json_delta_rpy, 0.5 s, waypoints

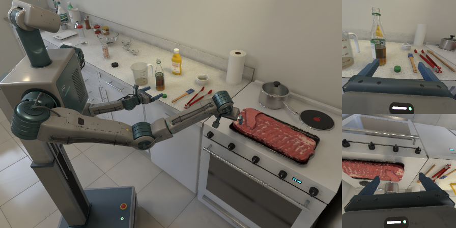R 833 -18 1111, 33 43 -84, -83 56 -4, 110. L 467 417 999, 74 67 -9, 67 -74 -1, 110. Camera 529 -861 1854, 2 77 -64, 100 -5 -3

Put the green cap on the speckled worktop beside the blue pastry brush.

{"done": true}
